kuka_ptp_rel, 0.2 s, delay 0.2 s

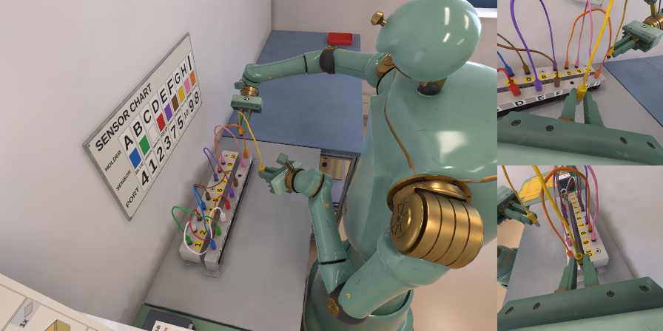R joints 67 56 -70 73 154 -82 -64, 530 -270 147, 4 81 -59, 100 -5 0, 12. L joints 17 9 -61 122 0 -75 56, 405 -78 140, 77 -47 -43, -53 -85 0, 14. Torso joints 323. Base. Camera 269 549 836, 20 -67 -72, -97 -24 -5

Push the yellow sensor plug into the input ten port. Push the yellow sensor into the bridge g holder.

R: PTP_REL {A1 -0.68, A2 -3.46, A3 3.36, A4 -3.75, A5 -2.03, A6 -2.43, A7 1.47}
R: GRIP(0.4)
L: PTP_REL {A1 -0.51, A2 -2.93, A3 0.05, A4 -1.99, A5 -2.36, A6 -1.71, A7 1.25}
L: GRIP(0.1)
SET_torso({t1 -0.9})
